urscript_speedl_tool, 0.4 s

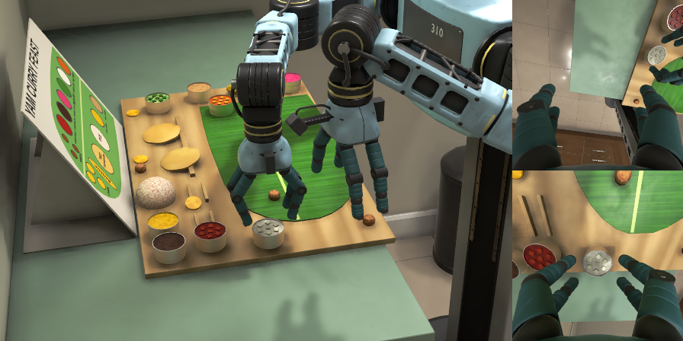R -7 769 1173, 2 100 -6, 98 -1 18, 57, tips 19 -37 131, 19 36 131, -19 37 131, -19 -37 131. L 108 631 1023, 0 100 0, -36 0 93, 112, tips 19 66 131, 19 -66 131, -19 -66 131, -19 66 131. Base. Camera 843, -2 51 86, 100 3 0

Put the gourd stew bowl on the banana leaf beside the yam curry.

speedl(in_tool([-0.001, -0.001, -0.001, -0.01, -0.01, -0.01]), a=5) # right
rq_move(123) # right
set_thumb([0.000, 0.000, 0.000]) # right
set_index([0.000, 0.000, 0.000]) # right
set_middle([0.000, 0.000, 0.000]) # right
set_ring([0.000, 0.000, 0.000]) # right
speedl(in_tool([0.000, 0.001, 0.000, 0.00, 0.00, 0.00]), a=5) # left
rq_move(0) # left
set_thumb([0.000, 0.000, 0.000]) # left
set_index([0.000, 0.000, 0.000]) # left
set_middle([0.000, 0.000, 0.000]) # left
set_ring([0.000, 0.000, 0.000]) # left
set_base([0.000, 0.000, 0.000])
